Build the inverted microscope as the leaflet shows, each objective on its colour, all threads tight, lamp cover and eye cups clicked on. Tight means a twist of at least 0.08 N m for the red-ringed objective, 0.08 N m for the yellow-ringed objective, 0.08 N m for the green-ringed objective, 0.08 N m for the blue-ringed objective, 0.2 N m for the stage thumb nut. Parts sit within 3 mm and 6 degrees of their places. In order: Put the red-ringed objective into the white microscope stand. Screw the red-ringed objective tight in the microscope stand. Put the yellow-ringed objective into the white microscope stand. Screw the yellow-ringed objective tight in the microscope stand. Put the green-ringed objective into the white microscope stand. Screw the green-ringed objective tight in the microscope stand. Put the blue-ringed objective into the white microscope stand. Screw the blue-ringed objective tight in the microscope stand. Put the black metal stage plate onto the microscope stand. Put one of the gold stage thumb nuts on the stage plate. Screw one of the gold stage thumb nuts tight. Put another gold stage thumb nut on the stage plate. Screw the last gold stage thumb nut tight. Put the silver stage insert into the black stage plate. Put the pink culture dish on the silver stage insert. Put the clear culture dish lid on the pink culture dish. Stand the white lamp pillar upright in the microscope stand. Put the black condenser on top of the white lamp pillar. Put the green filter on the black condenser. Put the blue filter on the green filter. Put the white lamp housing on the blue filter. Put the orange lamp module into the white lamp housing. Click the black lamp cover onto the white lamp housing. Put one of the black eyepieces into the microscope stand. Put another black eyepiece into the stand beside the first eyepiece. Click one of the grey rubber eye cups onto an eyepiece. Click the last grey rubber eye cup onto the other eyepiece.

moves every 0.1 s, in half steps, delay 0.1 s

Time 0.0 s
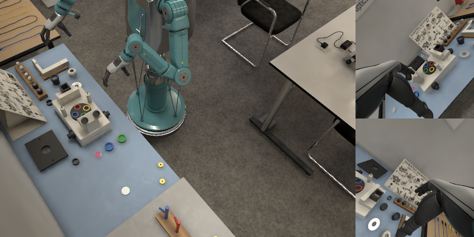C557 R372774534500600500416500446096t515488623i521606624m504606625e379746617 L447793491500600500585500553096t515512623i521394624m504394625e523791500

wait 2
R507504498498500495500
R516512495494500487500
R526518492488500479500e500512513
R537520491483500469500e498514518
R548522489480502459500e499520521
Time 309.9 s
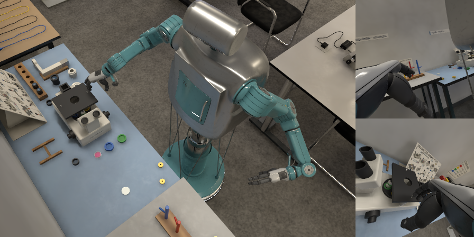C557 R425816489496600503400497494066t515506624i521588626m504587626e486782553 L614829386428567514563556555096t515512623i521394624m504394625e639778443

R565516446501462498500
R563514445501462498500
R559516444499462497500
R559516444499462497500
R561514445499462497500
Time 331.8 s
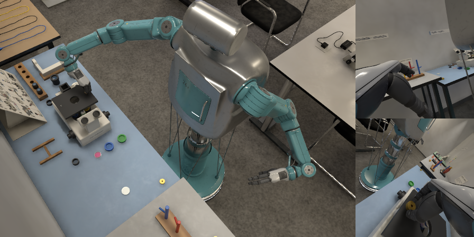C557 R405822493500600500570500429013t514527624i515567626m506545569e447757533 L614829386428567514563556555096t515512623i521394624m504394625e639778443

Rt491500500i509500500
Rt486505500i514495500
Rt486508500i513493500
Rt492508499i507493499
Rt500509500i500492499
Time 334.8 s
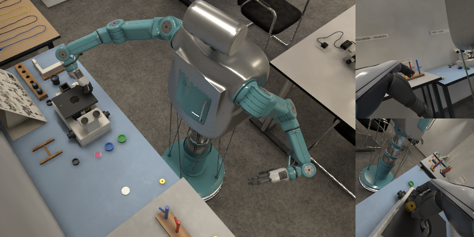C557 R405822493500600500570500429002t501535624i528561626m506545569e447757533 L614829386428567514563556555096t515512623i521394624m504394625e639778443

Rt510503499i493495498
Rt511504499i493495498
Rt511505498i494494497
Rt510506498i495493498
Ri496492498
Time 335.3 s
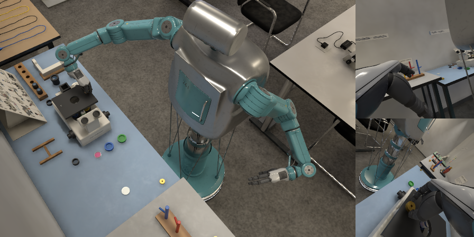C557 R405822493500600500570500429009t510531624i519565626m506545569e447757533 L614829386428567514563556555096t515512623i521394624m504394625e639778443

Rt504498500i497501500
Rt503495500i499503500
Rt502495500i501504500
Rt497497500i505502500
Rt490501500i510499500
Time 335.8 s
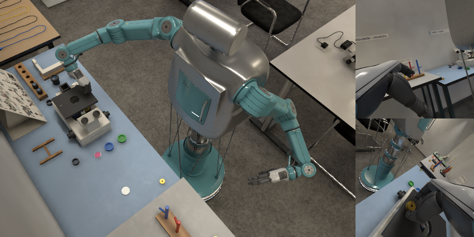C557 R405822493500600500570500429016t514526624i516569626m506545569e447757533 L614829386428567514563556555096t515512623i521394624m504394625e639778443

Rt485505500i513495500
Rt486508500i512493500
Rt493508500i506492499
Rt502509499i500492498
Rt507510499i495491498
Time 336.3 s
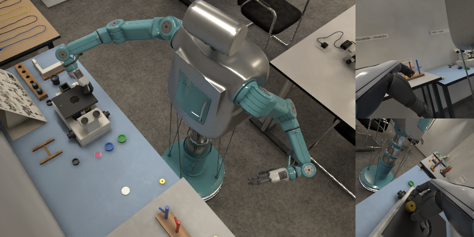C557 R405822493500600500570500429005t498532625i531561626m506545569e447757533 L614829386428567514563556555096t515512623i521394624m504394625e639778443

Rt508506500
Rt507504500i495494499
Rt507503500i495494498
Rt508503499i494495498
Rt509503499i494495498
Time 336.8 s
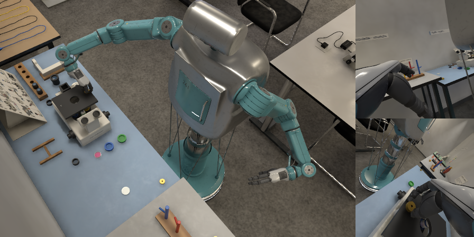C557 R405822493500600500570500429004t503534625i527562626m506545569e447757533 L614829386428567514563556555096t515512623i521394624m504394625e639778443

Rt510504498i494495497
Rt510505498i494494497
Rt509506498i494493498
Rt508507498i495493498
Rt504499500i496500500
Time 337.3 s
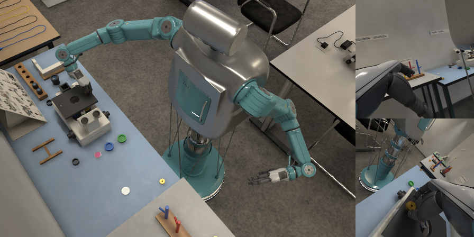C557 R405822493500600500570500429010t512530624i518565626m506545569e447757533 L614829386428567514563556555096t515512623i521394624m504394625e639778443

Rt502497500i498502500
Rt501495500i499504500
Rt498496500i502503500
Rt492499500i508501500
R500502500t487504500i513497500
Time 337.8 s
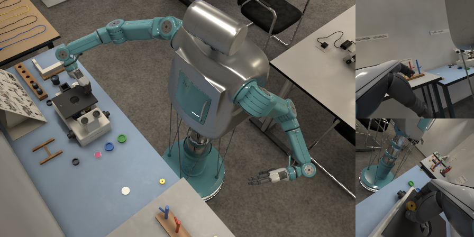C557 R405822493500600500570500429016t513525624i516569626m506545569e447757533 L614829386428567514563556555096t515512623i521394624m504394625e639778443

Rt486507500i514493500
Rt491508499i509492499
Rt498509499i501492499
Rt505509499i496491498
Rt507509499i494491498
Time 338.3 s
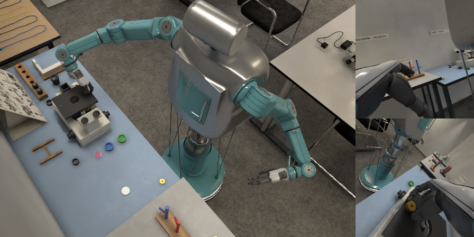C557 R405822493500600500570500429003t499535624i530560625m506545569e447757533 L614829386428567514563556555096t515512623i521394624m504394625e639778443

Rt507504500i496494499
Ri496495499
Rt507502500i495496498
Rt508502499i494496498
Rt509503499i493496498
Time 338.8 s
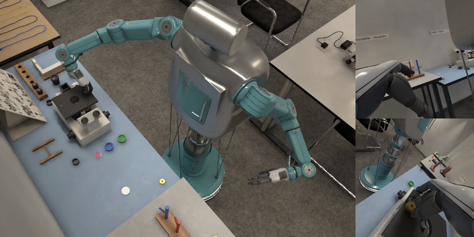C557 R405822493500600500570500429002t503535624i527561626m506545569e447757533 L614829386428567514563556555096t515512623i521394624m504394625e639778443

Rt510504499i493495498
Rt510505498i494494497
Rt509506498i495493498
Rt508507498
Rt503498500i497501500
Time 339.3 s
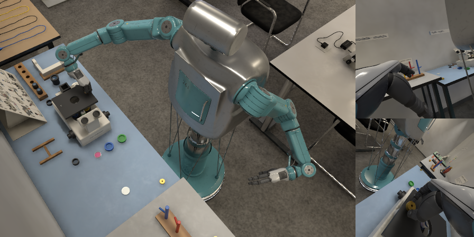C557 R405822493500600500570500429010t513530624i517565626m506545569e447757533 L614829386428567514563556555096t515512623i521394624m504394625e639778443

Rt501495500i499504500
Ri501504500
Rt495497500i506502500
Rt488502500i511499500
Rt485506500i514494500
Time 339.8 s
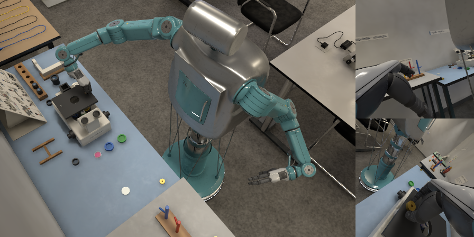C557 R405822493500600500570500429016t512525624i519569626m506545569e447757533 L614829386428567514563556555096t515512623i521394624m504394625e639778443

Rt488508500i511493500
Rt495508499i504492499
Rt503509499i498492498
Rt507510499i495491498
Rt507505500
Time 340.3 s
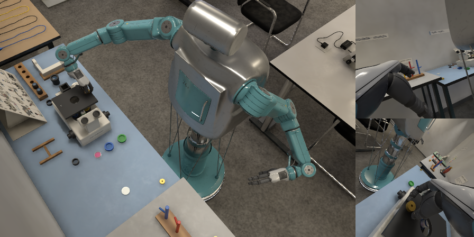C557 R405822493500600500570500429001t500536624i530560625m506545569e447757533 L614829386428567514563556555096t515512623i521394624m504394625e639778443

Rt507503500i496495499
Ri495495498
Rt508503499i494496498
Rt509503499i493496498
Rt510503499i493495498
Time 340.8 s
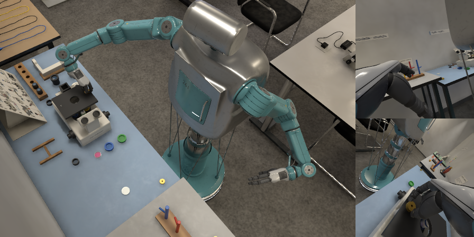C557 R405822493500600500570500429004t504534624i525562626m506545569e447757533 L614829386428567514563556555096t515512623i521394624m504394625e639778443

Rt511504499i494494498
Rt510506498i495493498
Rt509507498i496493498
Rt504499499i496501499
Rt502497499i498503499
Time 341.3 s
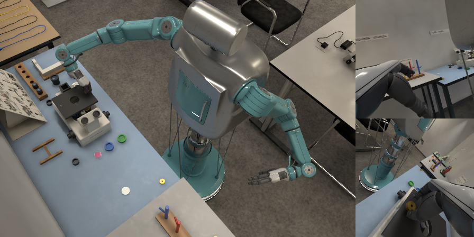C557 R405822493500600500570500429011t513529625i516565626m506545569e447757533 L614829386428567514563556555096t515512623i521394624m504394625e639778443

Rt501496500i499504500
Rt498497500i504503500
Rt491500500i509500500
Rt486504500i514496500
Rt485507500i513493500
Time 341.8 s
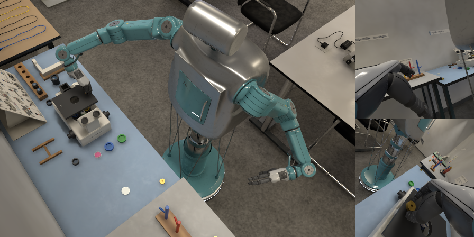C557 R405822493500600500570500429016t509526624i521569625m506545569e447757533 L614829386428567514563556555096t515512623i521394624m504394625e639778443

Rt492508500i507492500
Rt500509499i500492499
Rt507510499i496491498
Rt508509499i495491498
Rt507504500i496494498
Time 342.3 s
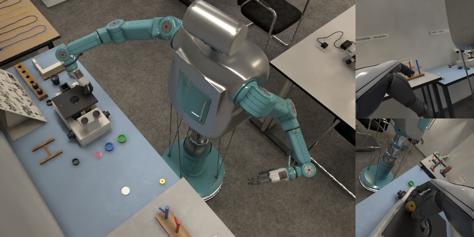C557 R405822493500600500570500429001t501536624i529560626m506545569e447757533 L614829386428567514563556555096t515512623i521394624m504394625e639778443

Rt507503500i495494498
Rt508503500i495495498
Rt509503499i494495498
Rt510503499i493495498
Rt511504499i493495498
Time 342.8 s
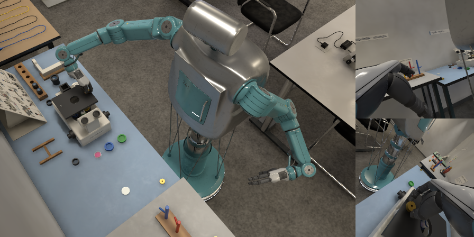C557 R405822493500600500570500429007t505532624i524564626m506545569e447757533 L614829386428567514563556555096t515512623i521394624m504394625e639778443

Rt511505498i493494497
Rt510506498i495493498
hold
Rt503497500i498502500
Rt502495500i500504500
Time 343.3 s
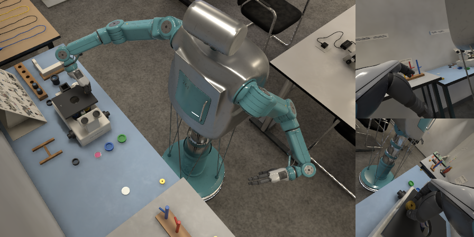C557 R404822493500600500570500429011t513529624i515566626m506545569e447757533 L614829386428567514563556555096t515512623i521394624m504394625e639778443

Rt500495500i502504500
Rt494498500i507501500
Rt488503500i512497500
Rt485507500i514493500
Rt489508500i510492500
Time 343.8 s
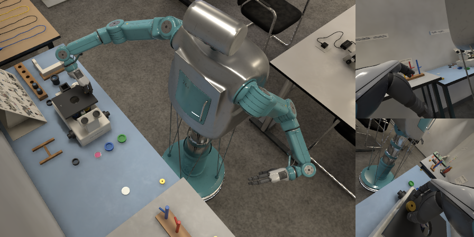C557 R405822493500600500570500429013t504528625i527567626m506545569e447757533 L614829386428567514563556555096t515512623i521394624m504394625e639778443

Rt497508500i503492499
Rt504509499i497492498
Rt507509499i494491498
Rt507505500i495493499
Rt507504500i495494499
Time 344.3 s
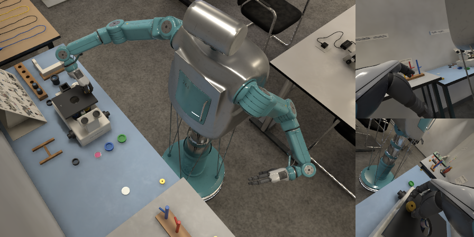C557 R405822493500600500570500429002t501536624i529560626m506545569e447757533 L614829386428567514563556555096t515512623i521394624m504394625e639778443

Rt508503500i495495498
Rt508504499i494495497
Rt509504498i493495497
Rt509504498i493494497
Rt510505498i494494498
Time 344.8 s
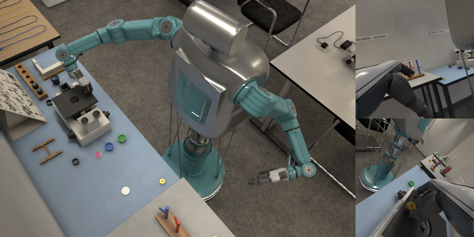C557 R405822493500600500570500429008t508531624i522564626m506545569e447757533 L614829386428567514563556555096t515512623i521394624m504394625e639778443

Rt509506498i495493498
hold
Rt503499500i497501500
Rt501496500i498504500
Rt500495500i499504500
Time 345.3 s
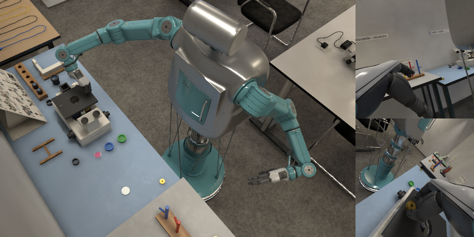C557 R405822493500600500570500429012t514528625i515567626m506545569e447757533 L614829386428567514563556555096t515512623i521394624m504394625e639778443

Rt496497500i504502500
Rt489500500i510499500
Rt485505500i514495500
Rt487508500i513493500
Rt494509499i506492499
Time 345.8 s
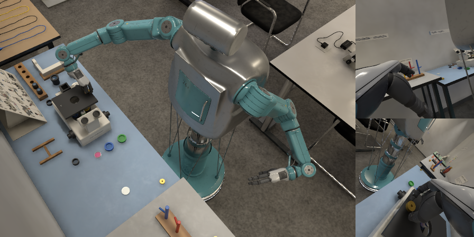C557 R405822493500600500570500429011t500529625i529565626m506545569e447757533 L614829386428567514563556555096t515512623i521394624m504394625e639778443

Rt502509499i499492498
Rt507509499i495491498
Rt508505500i495493499
Ri496494499
Rt507503500i496495498
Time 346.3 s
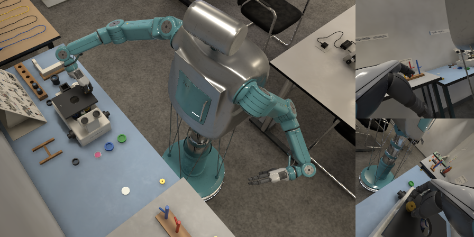C557 R405822493500600500570500429001t502536624i528560626m506545569e447757533 L614829386428567514563556555096t515512623i521394624m504394625e639778443

Rt508503499i495495498
Rt509503499i494496498
Rt510503499i493496498
Rt510504498i493495497
Rt510505498i494494498
